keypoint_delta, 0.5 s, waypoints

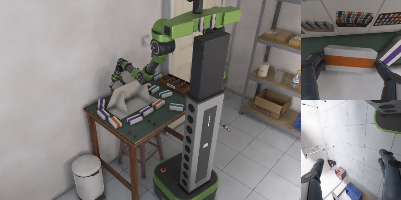R 579 1491 1771, 50 75 -42, -57 66 50, 126, tips 0 -75 146, 12 74 147, -12 74 147. L -285 1251 2060, 2 100 2, -83 3 -56, 104, tips 0 59 146, 12 -62 147, -12 -62 147. Base. Camera 2168, 0 55 83, 100 0 0

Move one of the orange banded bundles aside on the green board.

R500500500t500500500i500500500m500500500 L578330459491497577503502439t500469500i500528501m500525502 B500500500
